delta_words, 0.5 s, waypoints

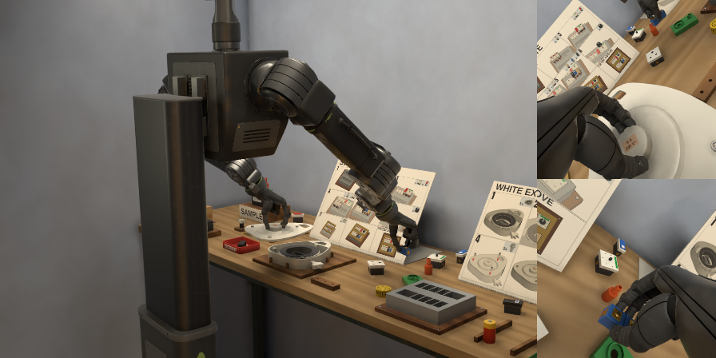R 366 574 1846, 7 100 0, 93 -7 36, 14, tips 12 26 104, 20 51 105, 5 52 105, -9 36 47, -19 35 42. L 7 517 1911, 0 100 0, -92 0 -39, 34, tips 12 -14 104, 20 -60 106, 6 -61 105, -8 -36 47, -18 -35 43. Base. Camera 669, -1 20 98, 100 3 0

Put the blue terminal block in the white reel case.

R left 1 tipaway 0 close 13t502510497i499495499m501496498r500500500l500500500 L left 1 close 15t501479495i498512497m499510497r500501501l500500500 B415606606
